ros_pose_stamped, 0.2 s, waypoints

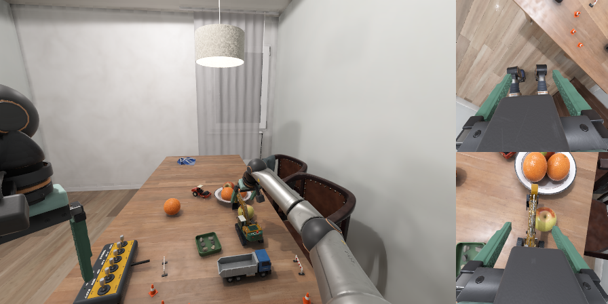R 520 -693 882, 48 -33 -81, -57 -82 1, 80. L 405 -71 1037, 0 0 -100, 0 -100 0, 80. Camera 99 -72 1275, 61 -75 -24, -78 -63 0
right_pose: {position: {x: 0.5199, y: -0.6925, z: 0.8823}, orientation: {x: 0.909, y: -0.281, z: 0.293, w: 0.094}}
right_gripper: {position: 0.0798}
left_pose: {position: {x: 0.4050, y: -0.0707, z: 1.0372}, orientation: {x: 1.000, y: 0.001, z: 0.000, w: 0.000}}
left_gripper: {position: 0.0800}

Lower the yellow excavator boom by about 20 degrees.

right_pose: {position: {x: 0.5087, y: -0.6882, z: 0.9056}, orientation: {x: 0.911, y: -0.276, z: 0.292, w: 0.090}}
left_pose: {position: {x: 0.4049, y: -0.0708, z: 1.0372}, orientation: {x: 1.000, y: 0.001, z: 0.000, w: 0.000}}
